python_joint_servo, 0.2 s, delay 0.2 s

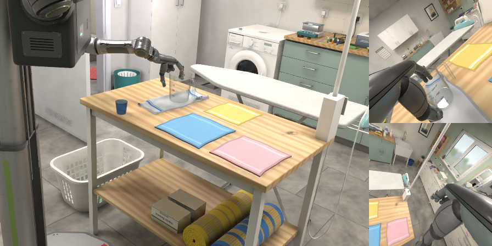R joints 118 4 40 12 -116 29, 708 70 1697, 0 0 -100, 100 0 0, 114, tips 18 -13 147, 25 124 148, 5 125 149, -15 125 145, -33 123 122. L joints -14 45 118 4 -60 54, 484 577 982, 24 14 -96, -83 -48 -28, 85, tips 18 -4 148, 28 -107 149, 8 -107 149, -12 -48 78, -25 -46 71. Torso joints 928. Camera 369 -1371 1618, 9 91 -41, 100 -7 7
right.servo_j([2.058, 0.067, 0.696, 0.212, -2.027, 0.512])
right.gripper.move(0.114)
right.move_thumb(0.018, -0.013, 0.147)
right.move_index(0.025, 0.124, 0.148)
right.move_middle(0.005, 0.125, 0.149)
right.move_ring(-0.015, 0.125, 0.145)
right.move_little(-0.033, 0.123, 0.122)
left.servo_j([-0.248, 0.791, 2.054, 0.062, -1.051, 0.951])
left.gripper.move(0.085)
left.move_thumb(0.018, -0.004, 0.148)
left.move_index(0.028, -0.107, 0.149)
left.move_middle(0.008, -0.107, 0.149)
left.move_ring(-0.012, -0.048, 0.078)
left.move_little(-0.025, -0.046, 0.071)
torso.move(0.928)

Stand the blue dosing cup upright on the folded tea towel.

left.servo_j([-0.246, 0.836, 2.093, 0.089, -1.090, 0.978])
left.move_little(-0.025, -0.046, 0.070)
